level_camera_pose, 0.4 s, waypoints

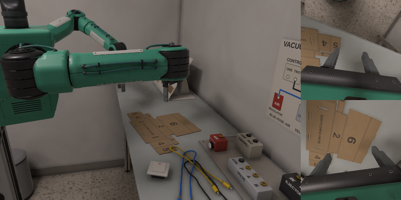R 110 389 1050, 0 100 0, 62 0 78, 103. L -156 398 1201, 5 100 2, -40 0 92, 58. Base. Camera 541, 0 36 93, 100 -1 0
R528597513500600500562500578103 L461600550505600502460500592058 B500500500

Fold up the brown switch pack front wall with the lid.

R533608513500600500583500556100 L471612543507600503460500592046
